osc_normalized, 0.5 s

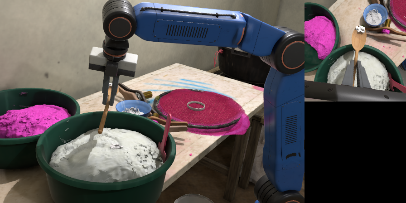R 745 345 229, 25 -14 -96, -79 -61 -12, 10. Camera 95 1012 656, 53 -74 -42, -79 -61 7

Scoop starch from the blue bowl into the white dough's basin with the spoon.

[-0.259, 0.590, -0.101, 0.088, 0.049, -0.477, 1.00]
